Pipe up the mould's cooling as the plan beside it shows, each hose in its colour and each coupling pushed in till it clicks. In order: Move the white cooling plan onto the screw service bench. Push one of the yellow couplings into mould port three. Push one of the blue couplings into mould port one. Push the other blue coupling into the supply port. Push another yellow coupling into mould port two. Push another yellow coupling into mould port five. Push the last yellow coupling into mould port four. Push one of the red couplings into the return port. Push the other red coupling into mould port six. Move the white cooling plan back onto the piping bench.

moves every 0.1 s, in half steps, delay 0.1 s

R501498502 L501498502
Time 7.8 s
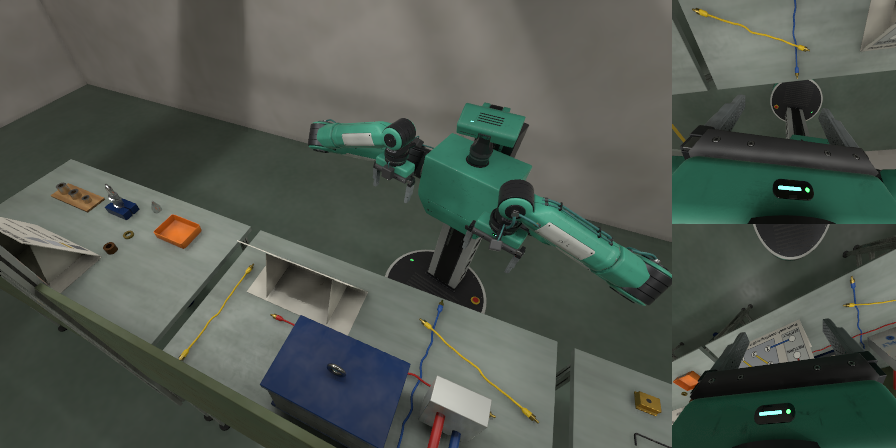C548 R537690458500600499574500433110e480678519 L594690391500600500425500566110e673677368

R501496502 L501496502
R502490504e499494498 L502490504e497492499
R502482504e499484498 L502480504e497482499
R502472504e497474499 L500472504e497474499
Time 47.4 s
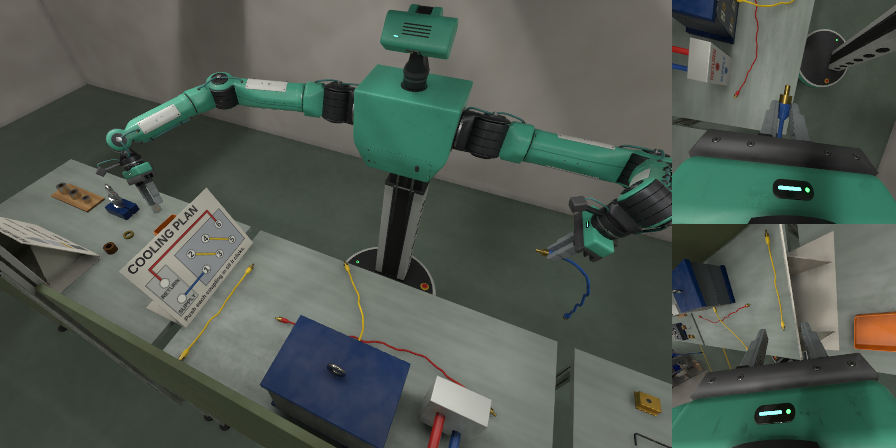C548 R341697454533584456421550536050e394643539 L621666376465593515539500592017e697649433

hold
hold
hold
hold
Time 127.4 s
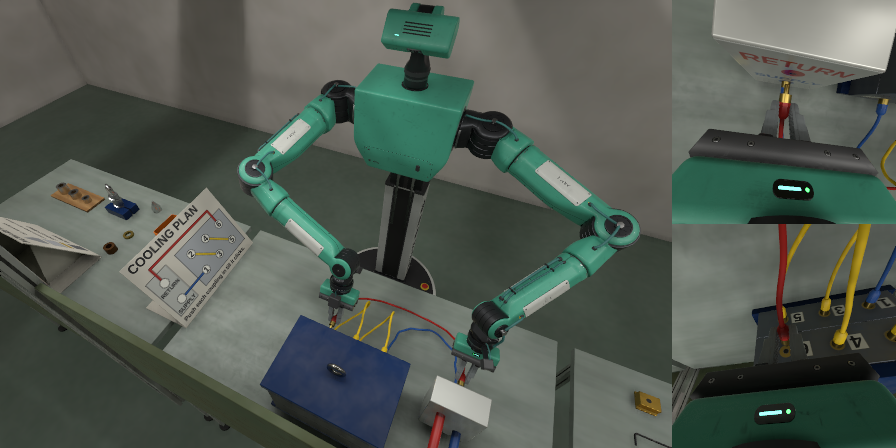C548 R490750375484592465591500458016e432666452 L581754333482591462409500542016e665668397

R484494490498498501500
R486494489
R492496493
R495498494
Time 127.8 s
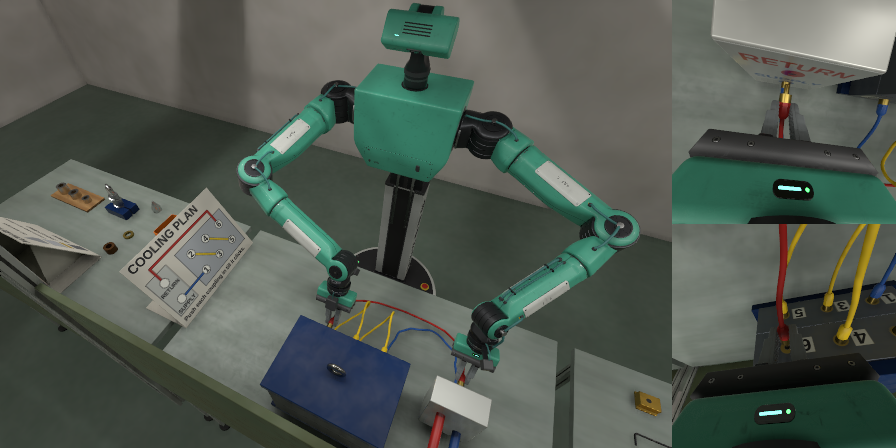C548 R487750373484592465591500458016e432666452 L581754333482591462409500542016e665668397

R495498494
R495498494
R495498494
R496498495
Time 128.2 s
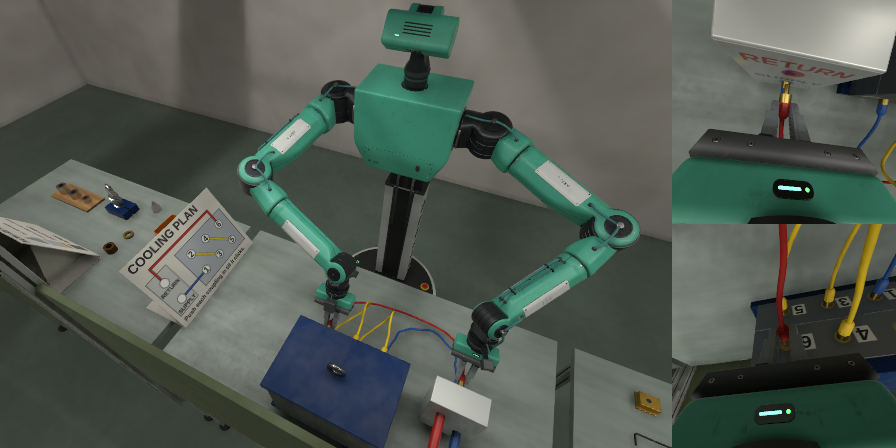C548 R486750371484592465591500458016e433666452 L581754333482591462409500542016e665668397

hold
R497498497 L498498501
hold
R497498497
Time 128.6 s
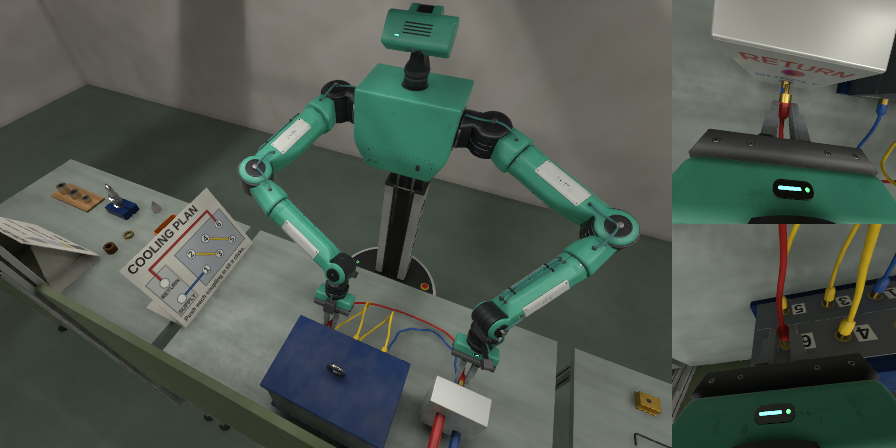C548 R486750370484592465591500458016e433666451 L581754333482591462409500542016e665668397

R494498492
R492498486
R491498484
R489500481
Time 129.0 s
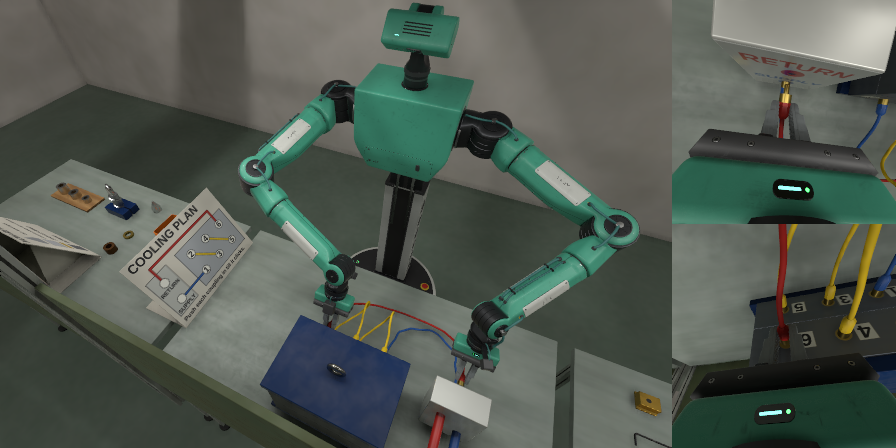C548 R486750370484593466591500458016e433666451 L581754333482591462409500542016e665668397

R488500479
R490500483
hold
hold
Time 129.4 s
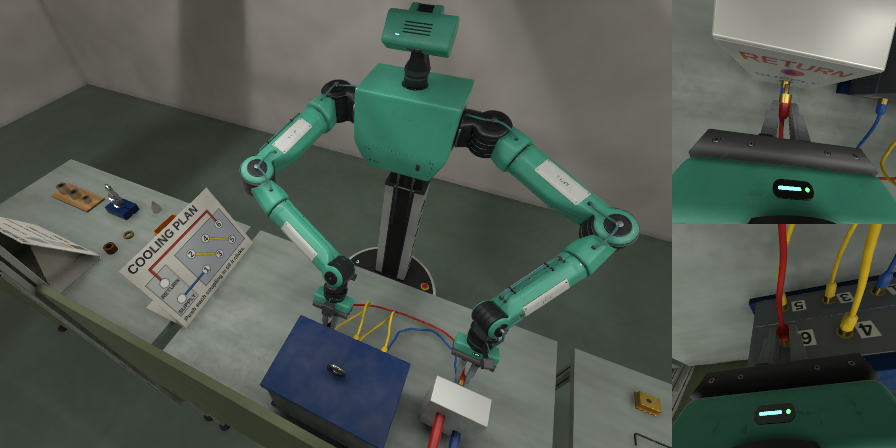C548 R485750369484593466591500458016e434666451 L581754333482591462409500542016e664668397

hold
R494498492
R497498499
R500498504
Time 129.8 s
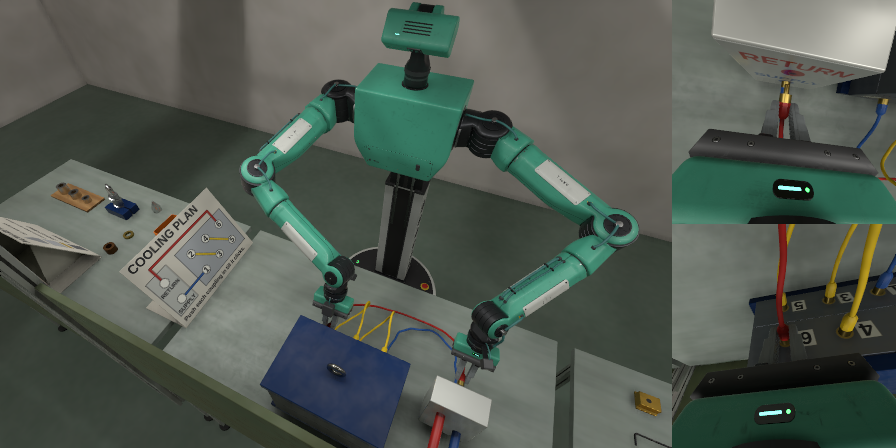C548 R485750369484593466591500458016e434666451 L581754333482591462409500542016e664668397

R502498508
hold
hold
L499488503
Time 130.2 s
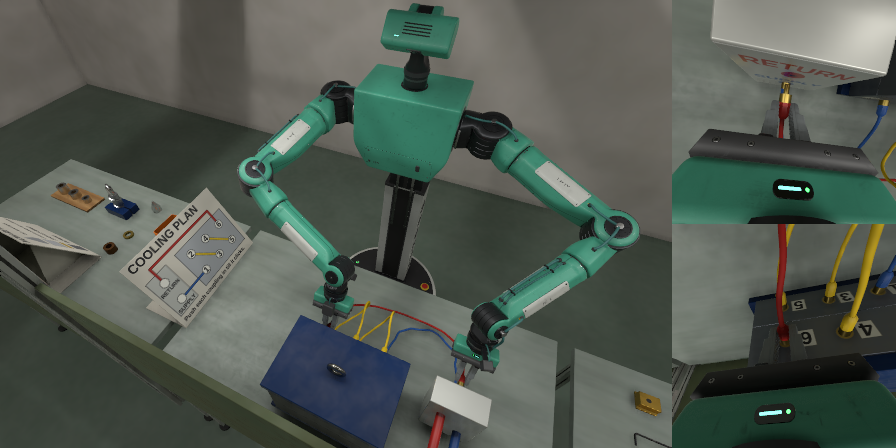C548 R485750369484592465591500458016e433666451 L581754332482591462409500542016e665668397

L496482500498498501500
L493480499498496501500
L493482499
L492488497
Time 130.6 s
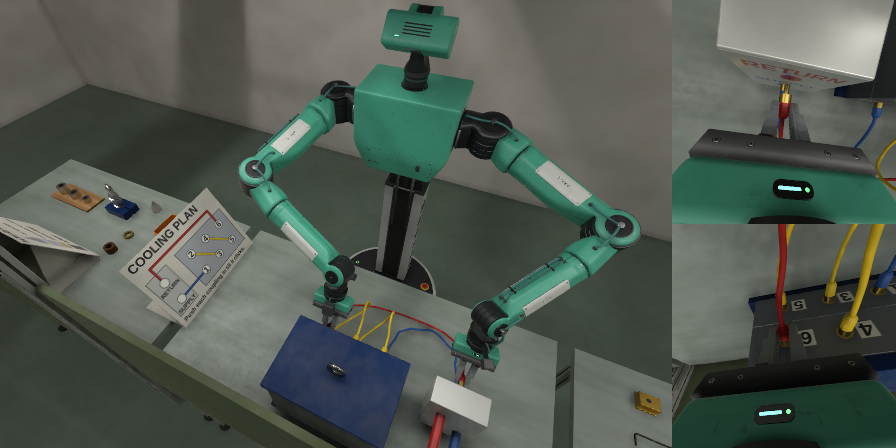C548 R485750369484592465591500458016e433666451 L580751332482590461409500541016e665667397

L494494496
L496496495
L496496495
L495496494
